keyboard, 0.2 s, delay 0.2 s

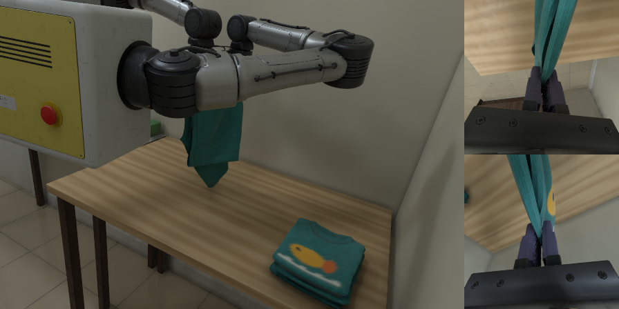R 35 188 939, 0 100 0, -66 0 75, 7. L -73 187 845, 0 100 0, 66 0 -75, 7. Base. Camera 533, 5 40 92, 99 -12 0

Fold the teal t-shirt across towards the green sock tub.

R> x1 L> x1 B 0 0 1.6
